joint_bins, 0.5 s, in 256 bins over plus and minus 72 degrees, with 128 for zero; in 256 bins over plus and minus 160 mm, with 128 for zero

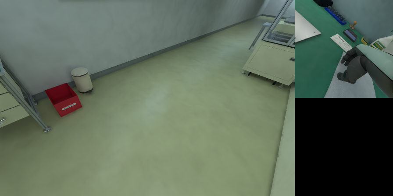R joints 9 21 77 23 -61 -6, 590 -146 891, 0 0 -100, 89 -45 0, 31, tips 15 24 124, 22 70 126, 5 70 125, -13 70 122, -33 71 109. Torso joints 380. Base. Camera -975 317 1430, 10 -73 -68, -98 -18 6

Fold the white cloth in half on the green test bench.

129 128 122 124 133 132 83 128 128 128 128 128 128 128 128 128 128 128 128 128 128 128 128 128 128 128
